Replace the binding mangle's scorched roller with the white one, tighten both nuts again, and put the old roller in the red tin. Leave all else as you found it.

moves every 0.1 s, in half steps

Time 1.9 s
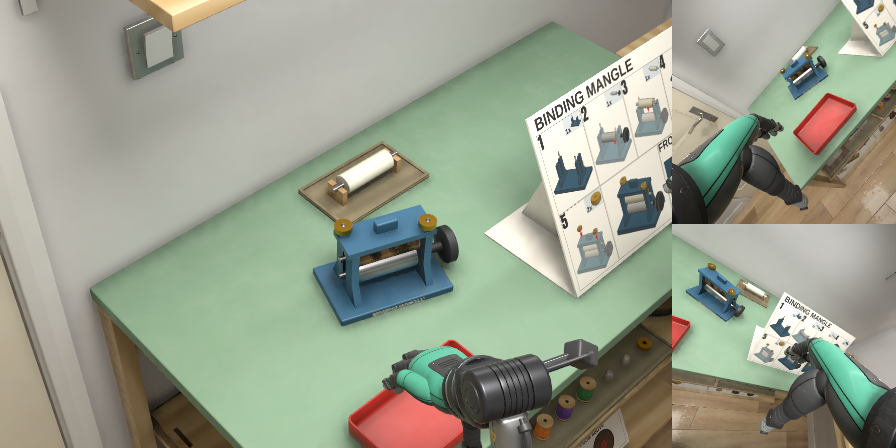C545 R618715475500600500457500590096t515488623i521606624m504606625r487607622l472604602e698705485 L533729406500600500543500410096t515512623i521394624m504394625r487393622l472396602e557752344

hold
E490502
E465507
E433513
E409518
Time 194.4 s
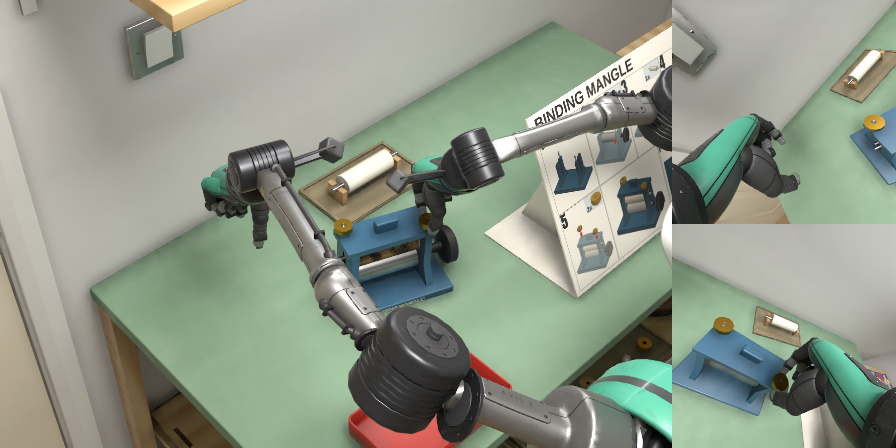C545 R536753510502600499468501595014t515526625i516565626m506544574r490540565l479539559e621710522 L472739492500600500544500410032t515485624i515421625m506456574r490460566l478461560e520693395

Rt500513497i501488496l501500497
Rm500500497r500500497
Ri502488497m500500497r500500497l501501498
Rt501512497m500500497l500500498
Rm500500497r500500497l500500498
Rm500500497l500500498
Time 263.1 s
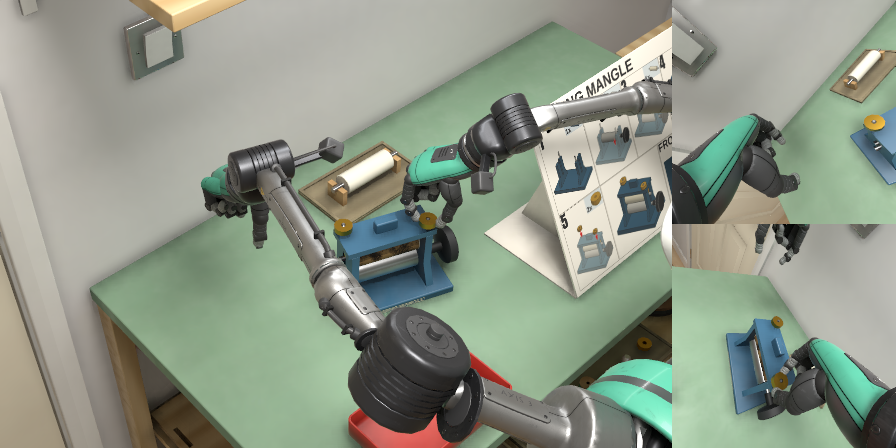C545 R536753510501600501404501528012t515528624i515565625m506545563r490542556l478541551e637715533 L472739492500600500544500410032t515485624i515421625m506456574r490460566l478461560e520693395

R502498499498468501500
hold
R499498498500498500500
hold
R502498499
hold
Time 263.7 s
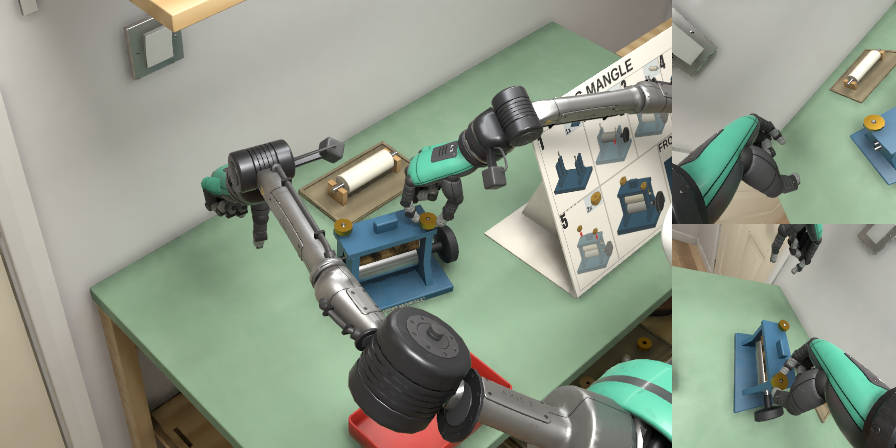C545 R536753510500600500402500519012t515528624i515565625m506545563r490542556l478541551e639717534 L472739492500600500544500410032t515485624i515421625m506456574r490460566l478461560e520693395

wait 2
R500496500
hold
R501494497
hold
R500498500
R502500499
R502498499
hold
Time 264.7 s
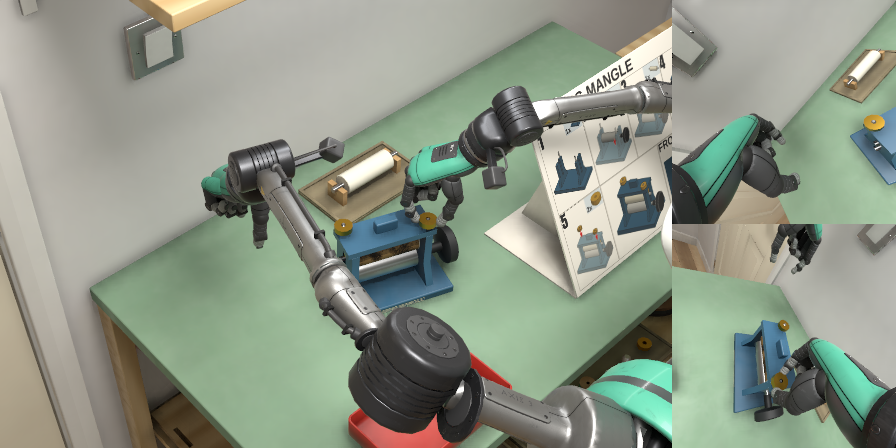C545 R536753510500600500402500519012t515528624i515565625m506545563r490542556l478541551e639717534 L472739492500600500544500410032t515485624i515421625m506456574r490460566l478461560e520693395

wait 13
Rt500507498i501492498
Rt500501500i500499500
Rt500499500i500501500
Rt500499500i500501500
Rt500498500i500502500
R500500500t500497500i500502500
Ri500502500
Ri500502500m500499503r500499502l500499501
Rm500499507r500499504l500499503
Rm500498507r500499503l501497504
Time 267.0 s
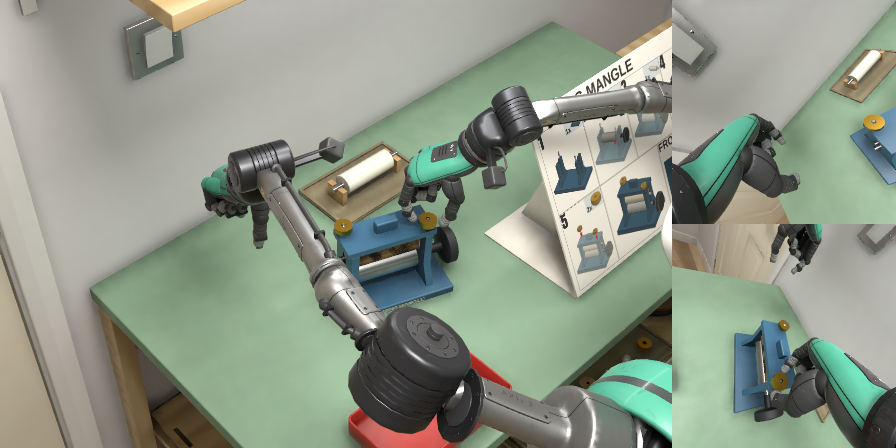C545 R536753510500600500402500519018t515524624i515570626m506543568r490541559l478540553e639717534 L472739492500600500544500410032t515485624i515421625m506456574r490460566l478461560e520693395

Rm500500503r500499506l501499505
Rm500500502
Rm500500502r500500504l500500503
Rm500500502r500500502
Rm500500502r500500502l500500502
Rm500500502
hold
